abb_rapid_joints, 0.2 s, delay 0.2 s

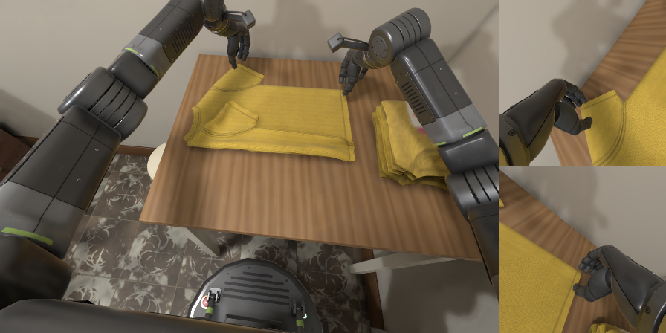R joints 68 26 -44 80 35 -80 33, 669 -191 44, 0 0 -100, 100 0 0, 32, tips 15 23 124, 21 71 125, 4 70 125, -12 70 122, -28 73 109. L joints 84 12 -56 43 58 -63 1, 741 119 51, -2 0 -100, -92 39 2, 31, tips 15 -24 124, 21 -70 125, 4 -70 125, -12 -70 122, -27 -72 109. Torso joints 191. Base. Camera 142 8 476, 48 7 -87, 12 -99 -2
T_ROB_R: MoveAbsJ [67.8,26.5,-44.3,79.5,34.6,-80.2,32.8], vmax, fine, tool0;
T_ROB_R: g_MoveTo 32.2;
T_ROB_R: Set_thumb [14.8,23.1,124.2];
T_ROB_R: Set_index [21.0,70.6,125.3];
T_ROB_R: Set_middle [4.1,69.9,125.3];
T_ROB_R: Set_ring [-12.2,70.5,121.6];
T_ROB_R: Set_little [-28.1,72.8,109.1];
T_ROB_L: MoveAbsJ [84.4,12.3,-56.4,42.5,57.5,-63.2,0.9], vmax, fine, tool0;
T_ROB_L: g_MoveTo 31.2;
T_ROB_L: Set_thumb [14.6,-23.6,124.2];
T_ROB_L: Set_index [20.8,-69.6,125.1];
T_ROB_L: Set_middle [4.1,-70.0,125.2];
T_ROB_L: Set_ring [-12.3,-70.3,121.8];
T_ROB_L: Set_little [-27.3,-72.1,109.4];
Set_torso [191.2];
Set_base [0.0,0.0,0.0];

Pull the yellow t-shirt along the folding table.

T_ROB_R: MoveAbsJ [66.3,26.4,-44.6,79.0,33.7,-78.3,33.0], vmax, fine, tool0;
T_ROB_R: g_MoveTo 32.4;
T_ROB_R: Set_thumb [14.9,22.8,124.2];
T_ROB_R: Set_index [21.0,70.6,125.2];
T_ROB_R: Set_middle [4.2,70.1,125.3];
T_ROB_R: Set_little [-28.0,72.2,109.1];
T_ROB_L: MoveAbsJ [83.0,11.4,-57.5,41.3,52.8,-59.9,8.4], vmax, fine, tool0;
T_ROB_L: g_MoveTo 32.4;
T_ROB_L: Set_thumb [14.8,-23.3,124.2];
T_ROB_L: Set_index [20.8,-70.5,125.1];
T_ROB_L: Set_middle [4.1,-70.9,125.2];
T_ROB_L: Set_ring [-12.3,-71.3,121.7];
T_ROB_L: Set_little [-27.0,-72.4,109.4];
